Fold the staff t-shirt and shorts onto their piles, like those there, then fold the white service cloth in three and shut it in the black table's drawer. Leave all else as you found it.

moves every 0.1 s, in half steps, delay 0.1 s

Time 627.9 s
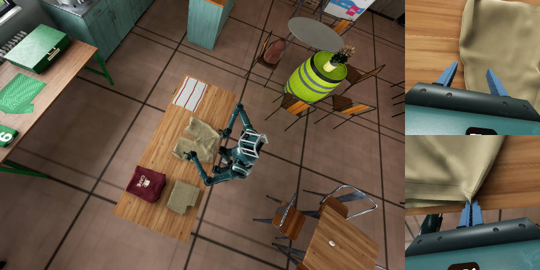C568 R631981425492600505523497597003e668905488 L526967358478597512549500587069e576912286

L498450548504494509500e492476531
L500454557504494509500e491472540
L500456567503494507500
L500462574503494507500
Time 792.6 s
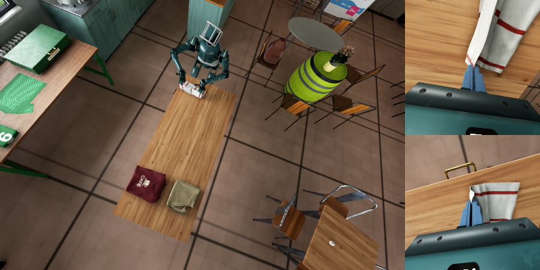C568 R503959591501600501538499593002e475901661 L565959566500600500539500592002e633898598

R521440537 L525442547500496500500
R522442540500498500500 L524442548500496500500e536462511
R521442542 L523442550
R520444543 L523442550
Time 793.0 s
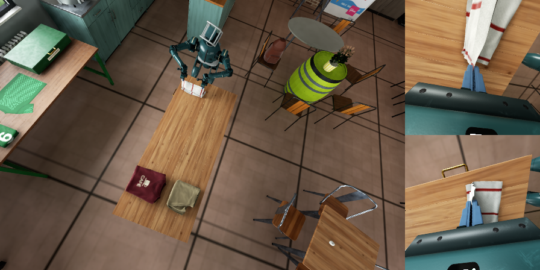C568 R507946599501600500537499593002e472895666 L570946576499600499535501594002e642890600

R523446543 L523444550
R523446546e494470520 L524446551
R524446548e495468523 L526446552
R523448550e495470523 L526446552
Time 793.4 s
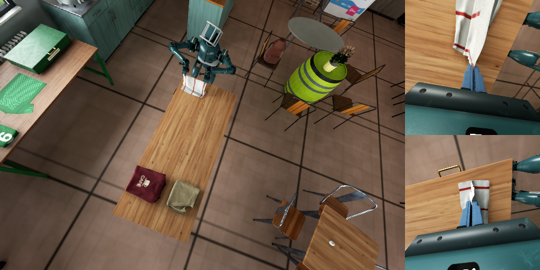C568 R512934609501600500536499593002e470889671 L575933587500600500535501594002e649884603

R523448553 L526448552
R527448555 L523448553
R526448557 L525450554e520472520
R527450558 L526450557
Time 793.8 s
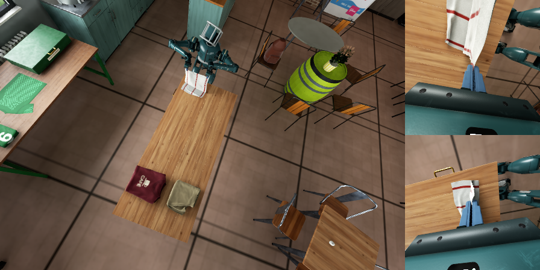C568 R517922620502600500536499593002e469883676 L580922599499600500535501594002e655879606

R530450562 L526450557
R529452563 L527452558
R527454562 L526456557
R522462552e504474519 L520464546
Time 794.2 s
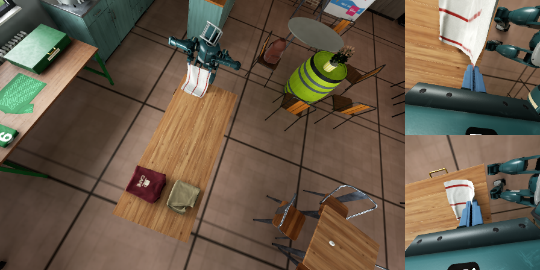C568 R523911633501600500536500593002e469877681 L586911611500600500535500594002e660873611

R517474537e505478515 L515476533
R510488518 L508488517
hold
hold
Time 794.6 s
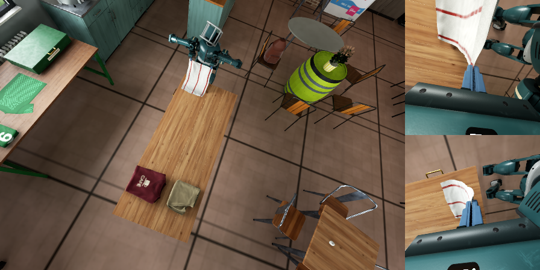C568 R527905642501600500536499593002e469873684 L590905619500600500535500594002e662871613

hold
R500500500
R500494500 L500494500e500490504
R500482500e500484500 L500484500e500478504
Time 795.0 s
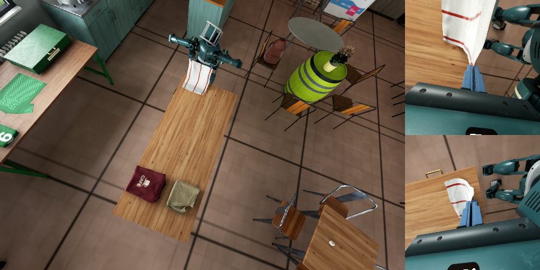C568 R527905642502600500536499593002e469873684 L590905619500600500535500594002e662871613

R500470500e500468500 L500470500e499466502
R500458500e500458500 L500458500e498458499
R500450500e503454499 L500450500e497454501
R500448500e503454499 L500448500e497454501
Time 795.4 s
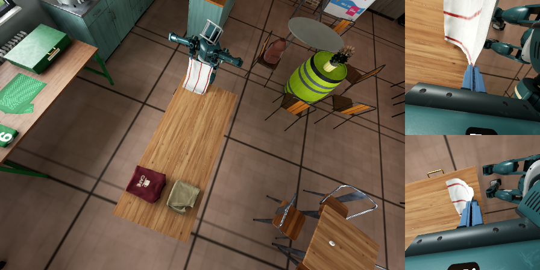C568 R527899642502600500536499593002e469867684 L590899619500600500535500594002e662864614

R500450500e503454499 L500450500e497454501
R500456500e500456500 L500456500e500456500
R500460500e500458500 L500460500e500456500
R500460500e500458500 L500460500e500458500
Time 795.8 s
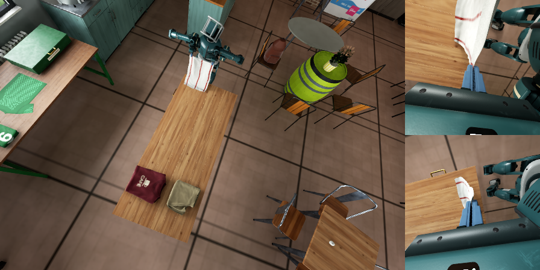C568 R527889642502600501536499593002e470857684 L590889619500600500535500594002e662854614

R500460500e500460500 L500460500e500458500
R500458500e500460500 L500458500e500458500
R500458500e500458500 L500458500e500458500
R500460500e500458500 L500460500e500458500
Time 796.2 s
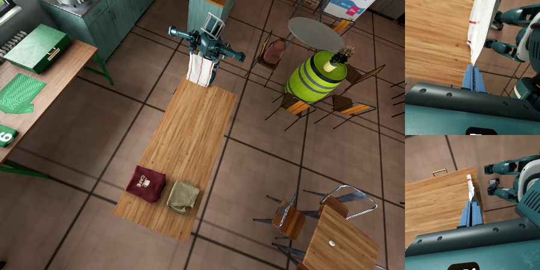C568 R527879642502600500536499593002e470848684 L590879619500600500535500594002e662845614

R500460500e500458500 L500460500e500458500
R500462500e500460500 L500462500e500460500
R500470500e497464501 L500468500e501464498
R500482500e497474501 L500482500e501474498
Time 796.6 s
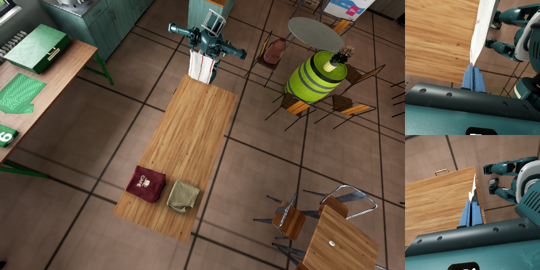C568 R527871642502600500536499593002e470839684 L590871619500600500535500594002e662836614

L500494500
R498498499
hold
hold
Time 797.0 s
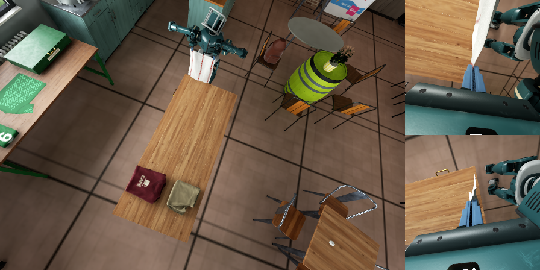C568 R527868642502600501536499593002e469836684 L590868619500600500535500594002e663833614

hold
hold
hold
hold
